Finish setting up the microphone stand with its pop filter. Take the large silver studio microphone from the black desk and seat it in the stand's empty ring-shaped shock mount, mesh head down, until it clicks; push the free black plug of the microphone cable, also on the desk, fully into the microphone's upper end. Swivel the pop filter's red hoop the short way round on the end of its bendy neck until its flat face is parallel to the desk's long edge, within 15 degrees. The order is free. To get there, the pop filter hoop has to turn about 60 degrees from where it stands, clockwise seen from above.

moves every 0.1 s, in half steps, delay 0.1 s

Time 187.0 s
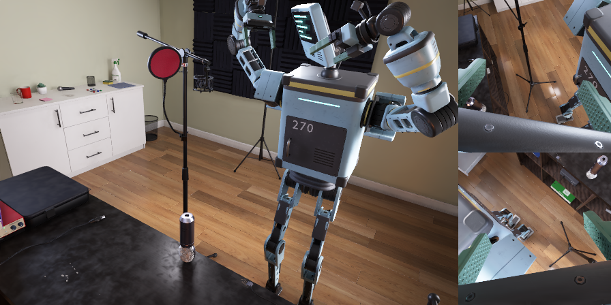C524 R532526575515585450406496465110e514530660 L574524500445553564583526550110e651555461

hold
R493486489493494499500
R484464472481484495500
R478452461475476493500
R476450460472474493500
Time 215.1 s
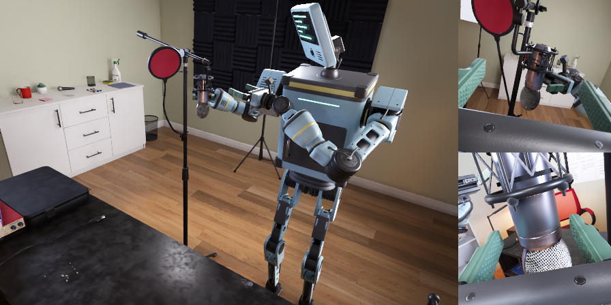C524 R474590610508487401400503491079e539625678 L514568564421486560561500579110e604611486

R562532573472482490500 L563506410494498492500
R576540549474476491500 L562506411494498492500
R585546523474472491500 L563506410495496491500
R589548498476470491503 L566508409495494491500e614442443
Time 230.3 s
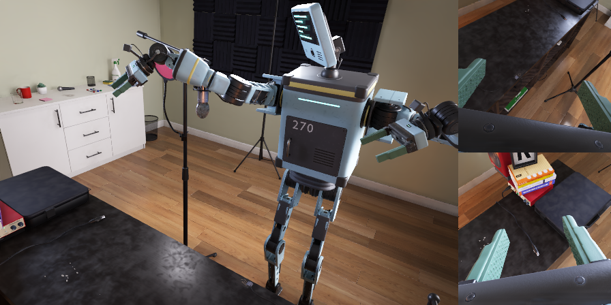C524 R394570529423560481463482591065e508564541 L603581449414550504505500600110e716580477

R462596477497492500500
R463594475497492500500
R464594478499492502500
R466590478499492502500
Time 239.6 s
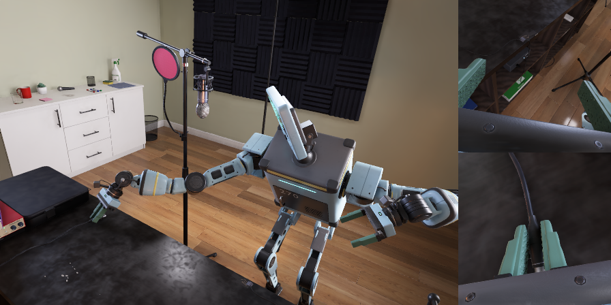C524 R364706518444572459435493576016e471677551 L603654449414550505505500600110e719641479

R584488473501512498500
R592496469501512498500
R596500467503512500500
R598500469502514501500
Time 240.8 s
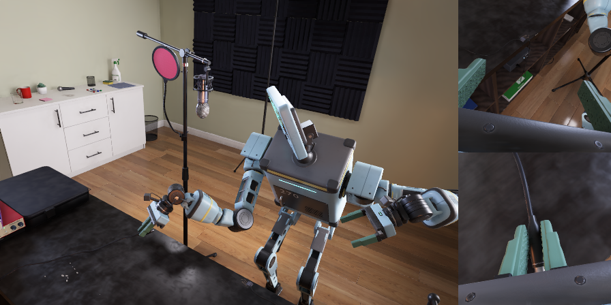C524 R420706496436572474456493589016e522703524 L603654448414550505505500600110e719641479

R493518489e491512511
R495508496
hold
hold
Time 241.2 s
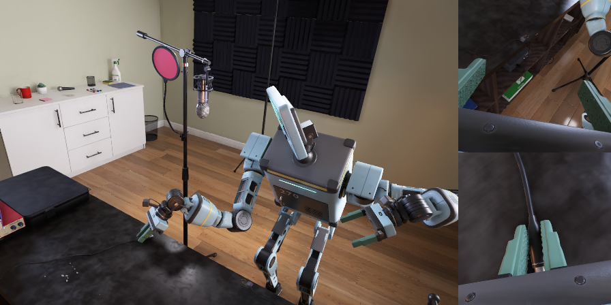C524 R419708494436572474456493590016e520705525 L603654449414550505505500600110e719641479

hold
hold
hold
hold
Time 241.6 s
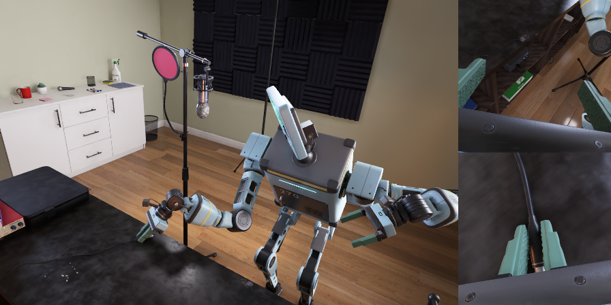C524 R419708494436572474456493590016e520705525 L603654449414550505505500600110e719641479

hold
R500504500500500500521
hold
hold
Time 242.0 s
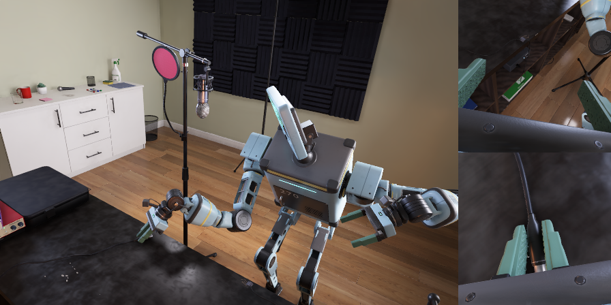C524 R419709494435572474456493590026e520705525 L603654449414550505505500600110e719641479

hold
hold
R501504498504498493500
R503502500508500478500
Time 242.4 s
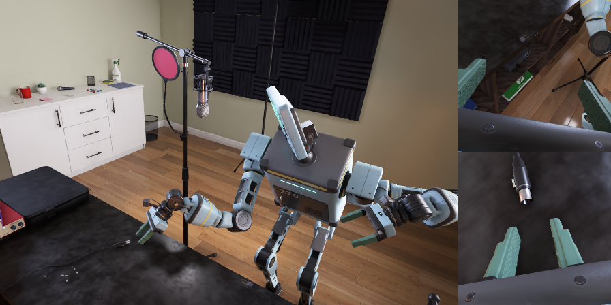C524 R419709494436572475456493590037e520704525 L603654449414550505505500600110e719641479

R503500500511500470500
R504498501512500469500
R503496503511500470500
R503494503511502470500
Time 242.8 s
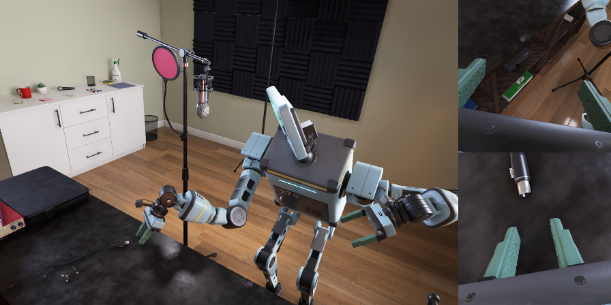C524 R419709494450584480455494589037e513697523 L603654449414550505505500600110e719641479

R502494501511502470500
R503494503511500470500
R503494503511500470500e460440496
R504492501511500470503
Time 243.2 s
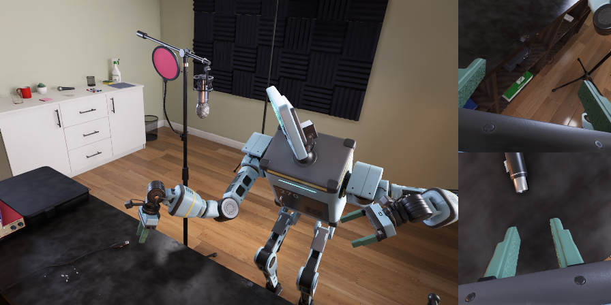C524 R420708495473596489455497589037e501683521 L603654449414550505505500600110e719641479

R506490499511500470500
R503492503511500470500
R502494501509500479500
R502498501505500491500
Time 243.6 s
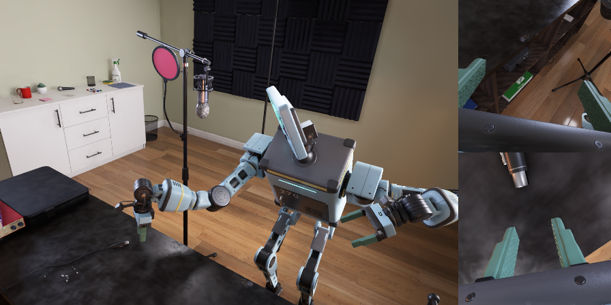C524 R421706495495600498455500589040e492672524 L603654449414550505505500600110e719641479

hold
R500500500
hold
hold
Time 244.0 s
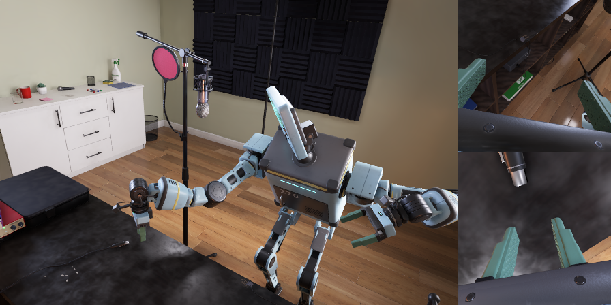C524 R421706495497600499455499589040e491671525 L603654449414550505505500600110e719641479

hold
hold
hold
hold
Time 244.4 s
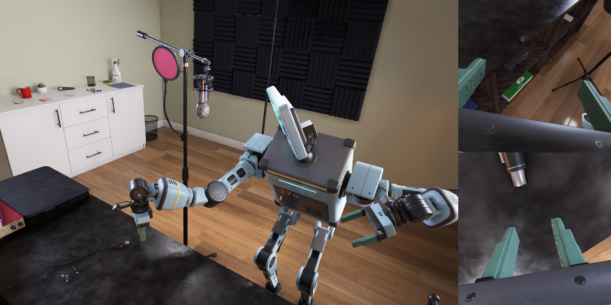C524 R421706495497600499455499589040e491671525 L603654449414550505505500600110e719641479

hold
hold
hold
R476494485491500514500
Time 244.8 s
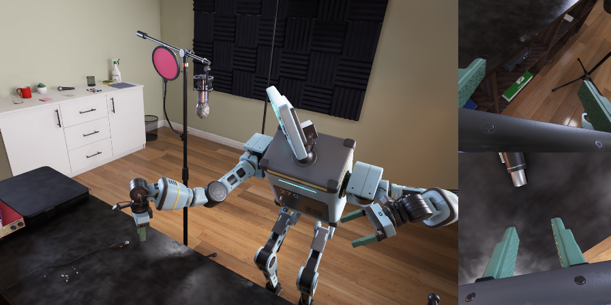C524 R421706495497600499455499589040e491671525 L603654449414550505505500600110e719641479

R452488474486500527500
R444486470483500533500
R444486470481500533500
R443484469481500533500
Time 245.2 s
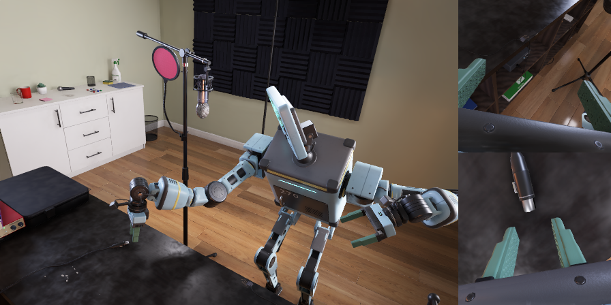C524 R413704490481598491455500589040e492672524 L603654449414550505505500600110e719641479

R446484471485500531500
R467492483491500521500
R489498494
hold
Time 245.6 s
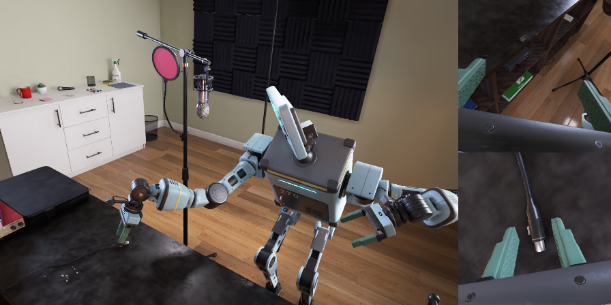C524 R402701485461590480455500589040e492674524 L603654449414550505505500600110e719641479

hold
R491512495500498500495
R480526489501498498492
R478530489501498498500
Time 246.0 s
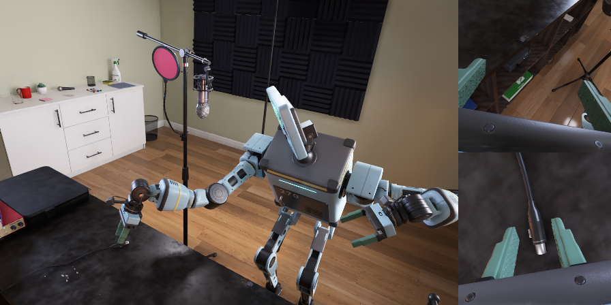C524 R402702484461590480454500589038e492673525 L603654449414550505505500600110e719641479

R482526490
R488522493
R493520496
hold
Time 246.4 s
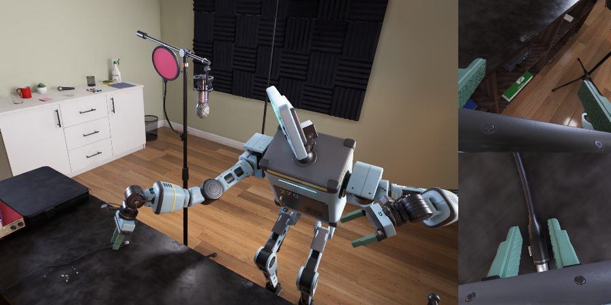C524 R397709482462590480453500588032e486671529 L603654449414550505505500600110e719641479

R500504500500500500497
R500500500
R500500500500500500471
hold
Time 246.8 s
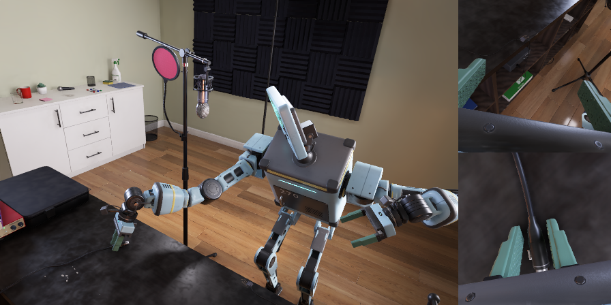C524 R397710482462590480453500588022e486671529 L603654449414550505505500600110e719641479

R500500500
hold
hold
R518492510
R539486522
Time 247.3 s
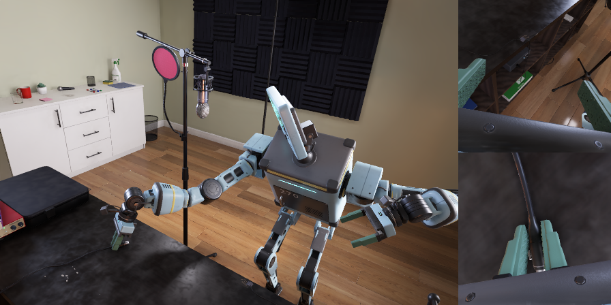C524 R397709482461590480453500588017e488673527 L603654449414550505505500600110e719641479

R557490528
R563498533501500498500
R565504535
R560504534
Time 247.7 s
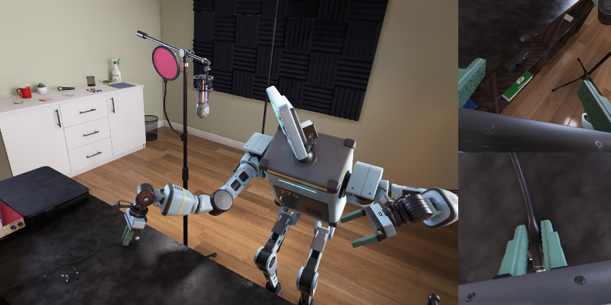C524 R410708489461590479453500588017e503684521 L603654449414550505505500600110e719641478

R547508525e541536494
R530512517
R515508510
R505502504498500499510
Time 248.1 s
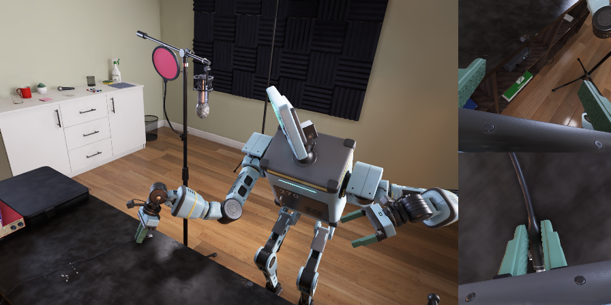C524 R418710493462590480453500588017e509689520 L603654449414550505505500600110e719641479

hold
hold
hold
hold
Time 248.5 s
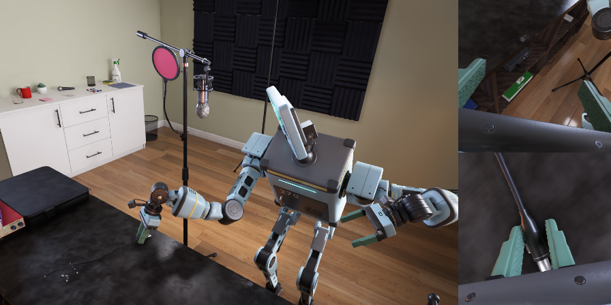C524 R419710494462590479453501588027e509690520 L603654449414550505505500600110e719641479

R500500500500500500492
hold
hold
hold
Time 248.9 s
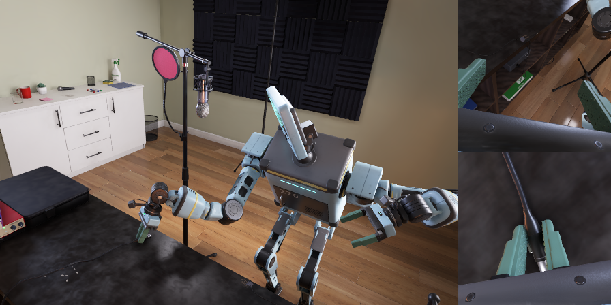C524 R419710494462590479453501588019e509690520 L603654449414550505505500600110e719641479

hold
hold
hold
hold
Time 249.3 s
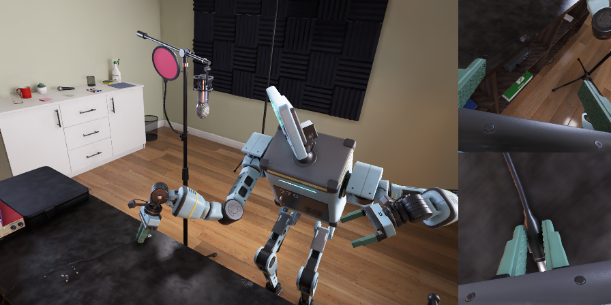C524 R419710494462590479453501588019e509690520 L603654449414550505505500600110e719641479

hold
hold
hold
hold
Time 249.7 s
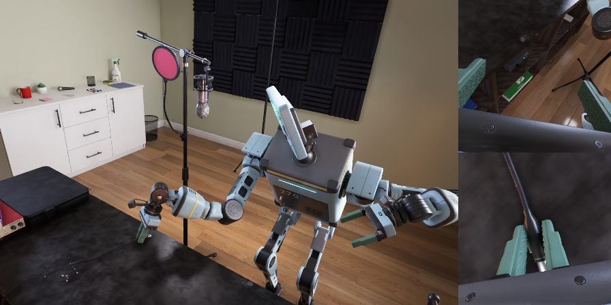C524 R419710494462590479453501588019e509690520 L603654449414550505505500600110e719641479

hold
hold
hold
hold
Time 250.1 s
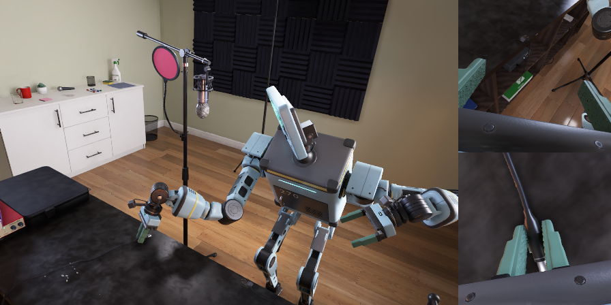C524 R419710494462590479453501588019e509690520 L603654449414550505505500600110e719641479

hold
hold
hold
hold
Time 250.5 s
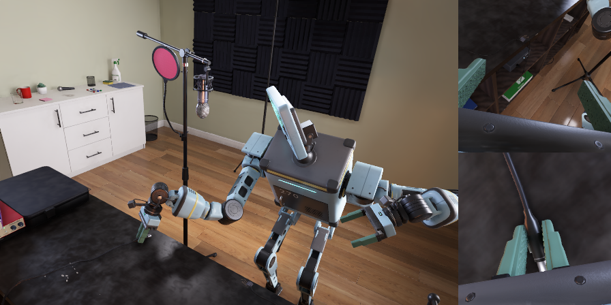C524 R419710494462590479453501588019e509690520 L603654449414550505505500600110e719641479

hold
R498500499506500489500
R498500499513500477500
R500500500516500474500
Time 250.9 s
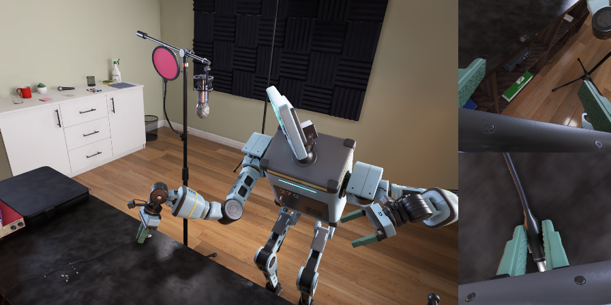C524 R419710493467593482453501588019e505686520 L603654449414550505505500600110e719641479

R500500500513500474500
R500500500513500474500
R499500502514498473500
R500500500514498473500
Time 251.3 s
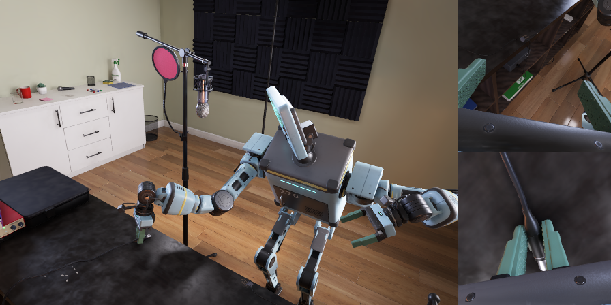C524 R419710493484598491453500588019e497679522 L603654449414550505505500600110e719641479

R500498500512500476500
R502500501509500486500
R502500501
hold
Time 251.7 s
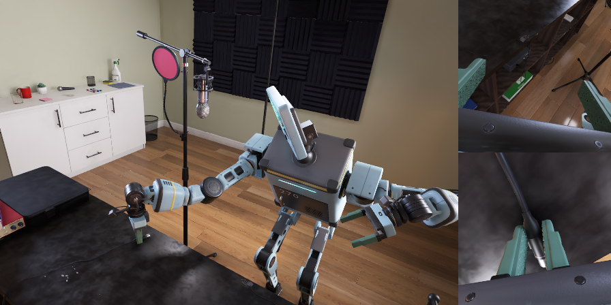C524 R419711494500600500453500588019e487668528 L603654449414550505505500600110e719641479

R501500498498500499491
R501500498498500499491
R500500500500500500491
R500500500500500500491
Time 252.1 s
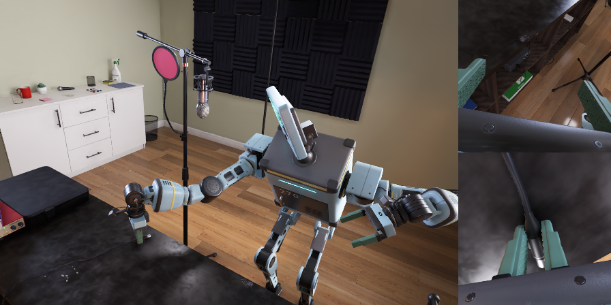C524 R419711493501600500453501588017e486668528 L603654449414550505505500600110e719641479

R500500500500500500491
R500500500500500500492
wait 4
R491474508500500503500 L483486496500506503500
R481448513 L468474489501510508500
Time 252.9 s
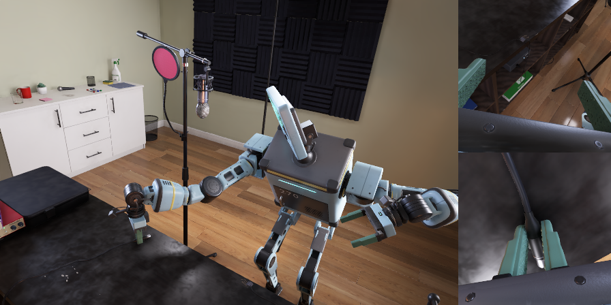C524 R419710494500600500453500588017e486667528 L602653449414550505506500600110e717644475

R476436517502500507500 L461468484504510511500e441614411
R476432519506498518500 L457460483504512511500e416612406
R477426522507498529500 L448456481503516513500e403582413
R480430522511500534500 L444456480503516513500
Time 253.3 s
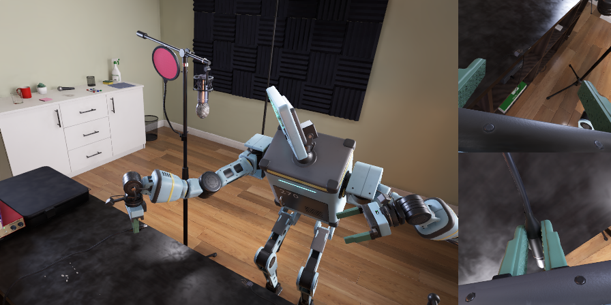C524 R414698497493600502452495588017e485662528 L595647446411544513514498599110e706662461

R482438522512500536500 L444456483503516513500
R482438519511500537500 L446454484503516513500
R482440519511500537500 L449456484504516514500
R484440520511498537500 L449454487504516514500
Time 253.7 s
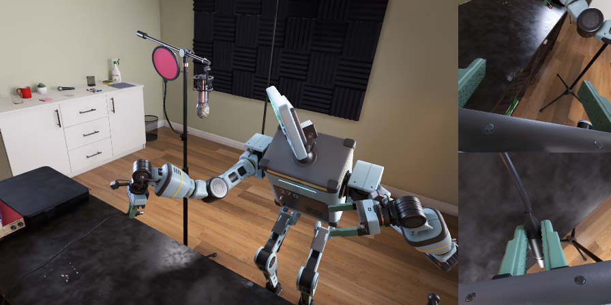C524 R410683501467594509456476586017e492666523 L582637442410535526527498596110e686669447

R484438520509498536500e511526496 L448454488506516512500
R484436520509500536500 L448452494506516512500
R484436520511500537500 L446452500504516514500
R485432519511500537500 L447452505506516512500
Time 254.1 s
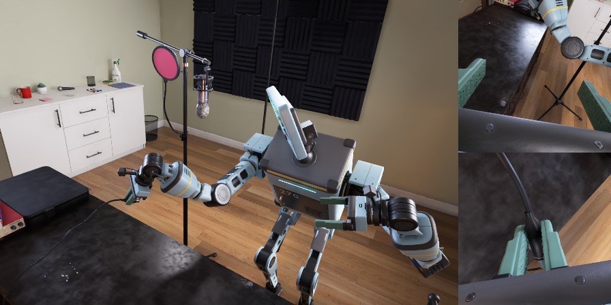C524 R406669505443580515464458583017e495671522 L571627439411525538539497592110e668669440

R488430521511500537500 L450452511506516512500
R490426525511500537500 L451452516506516512500
R493420528511500537500 L451454522507516511500
R498412532514502537500 L453454529507514511500
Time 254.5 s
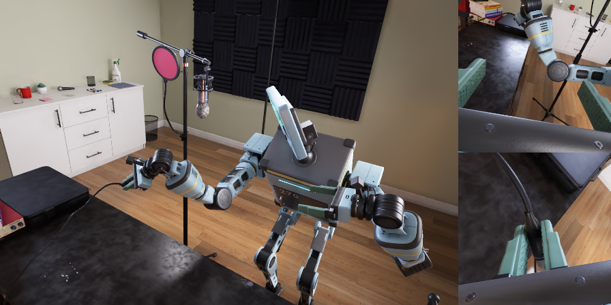C524 R404652511421557522479441578017e496675522 L558616442416515552552498585110e647665437

R505406535515504535500e488508511 L455454533507514511500
R512398539513504534500e486502511 L457456537507514511500
R517394542513504531500e485494509 L457458540508514509500
R525394546513506526500e485484506 L460458542508514509500
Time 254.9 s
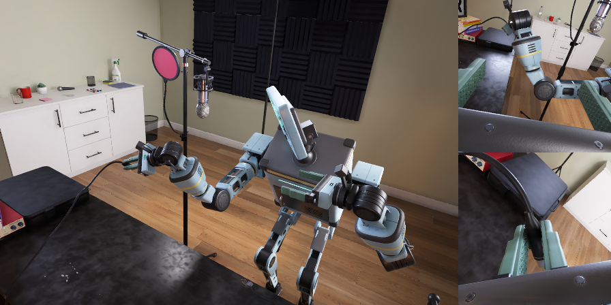C524 R405631518410532528497430571017e493675524 L548606449421505561561498579110e634661438

R532398547512508520500 L462458547508512509500
R539400550510510516500 L465460549506512508500
R543404548510510510500 L467462550506512508500
R548408549509512505500 L467464550508512506500
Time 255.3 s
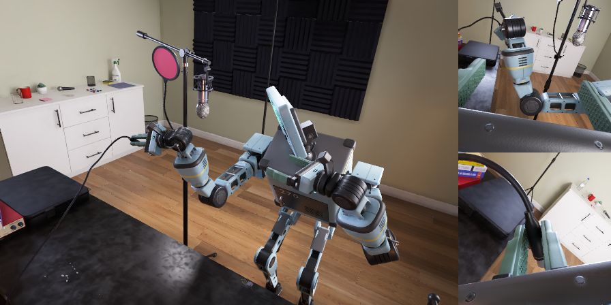C524 R413608528408517536511424564017e491668524 L539597460428497569569498572110e623657440

R549410550507512504500 L466464552508512506500
R551410552506512502500e489438504 L467462553506512508500
R551410552507512501500 L468464552506512508500
R550410549509512502500 L467464550508512506500
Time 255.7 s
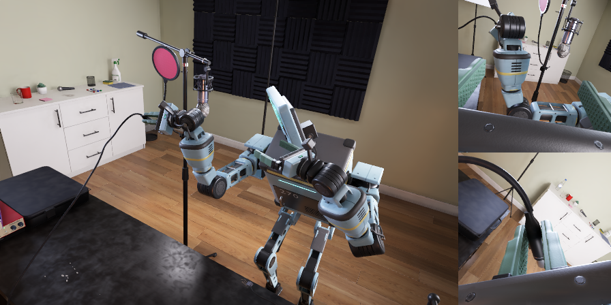C524 R422591538411513544517421558017e490658524 L533590469434491574575497566110e615655443

R552412547509512502500 L467464550508512506500
R552410550509512502500 L467462550509512508500
R551410552507512501500 L468462552509512508500
R550410549507512501500 L468464552506510508500
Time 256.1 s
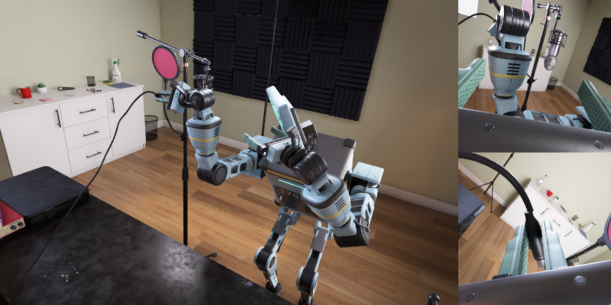C524 R434572549416510553523417551017e490642525 L525582481442483579581498559110e605651448

R550410549509512502500e505426522 L467464550506510508500
R554410551507512504500e508426525 L468462552508512506500
R548420549506512505500e509436523 L472468547506510505500
R530450530 L486482527503506503500
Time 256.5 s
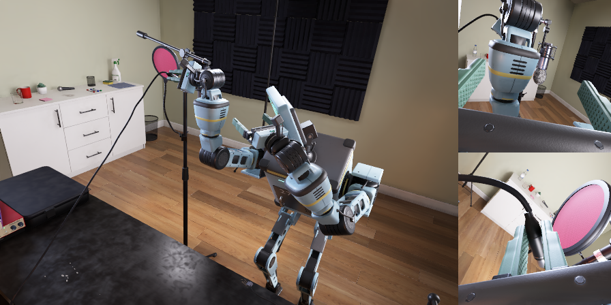C524 R444553559421507561526413543017e492626529 L518574492450475583586499551110e594646456

L498494506502502501500
hold
hold
hold
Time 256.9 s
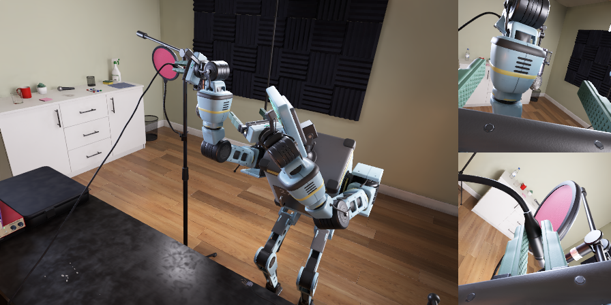C524 R448547562423505563528413540017e493621531 L516572495453473584587499549110e592644459

hold
L503498503
hold
R503498503
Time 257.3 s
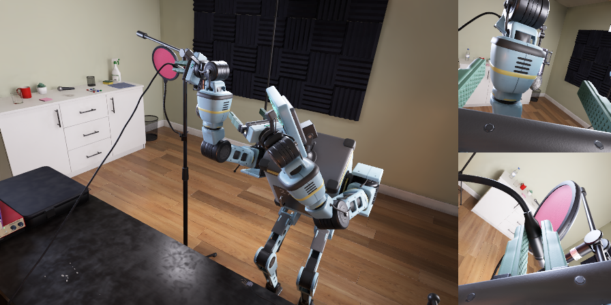C524 R448547563423505563528413540017e493621531 L516572495453473584587499549110e592644459

hold
hold
hold
hold
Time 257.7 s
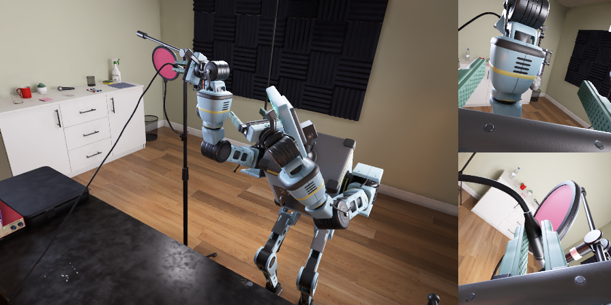C524 R448547563423505563528413540017e493621531 L516572495453473584587499549110e592644459

hold
hold
hold
hold
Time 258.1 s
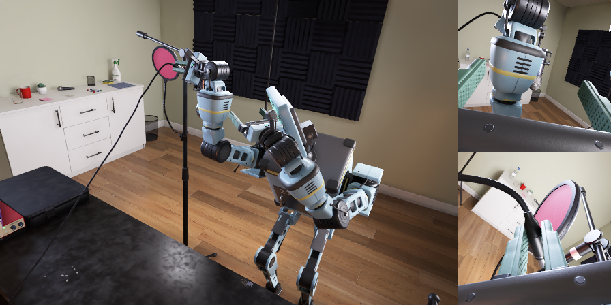C524 R448547563423505563528413540017e493621531 L516571495453473584587499549110e592644459

hold
hold
hold
hold
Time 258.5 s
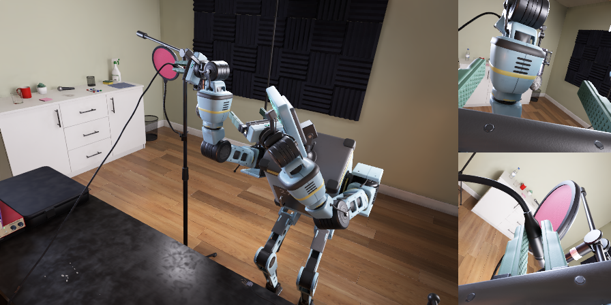C524 R448547563423505563528413540017e493621531 L516571495453473584587499549110e592644459

hold
hold
hold
R522462520503506503500
R542428540505510504500
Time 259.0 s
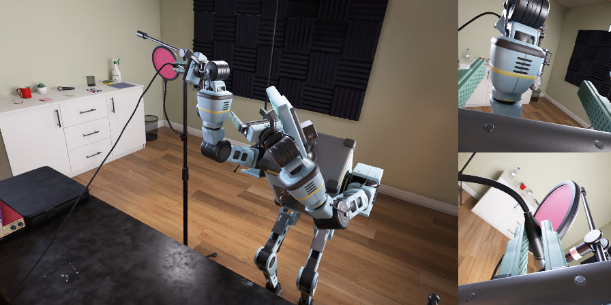C524 R448546563423505564528413540017e494618532 L516572495453473584587499549110e592644459

R558418555
R568424566497504510500 L506498505
R580436586489500520500e520452526
R579460587482490522500e516468518
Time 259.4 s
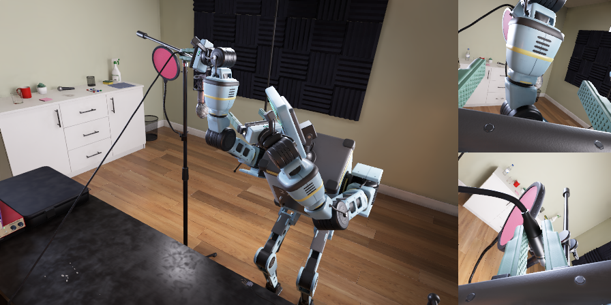C524 R459531574425503566530412538018e499605537 L515572495453473584587499549110e592644459

R558488571482482519500e519476508
R546502561480480518500e522478505
R541508557476482517500e519480508
R532512552473486517500
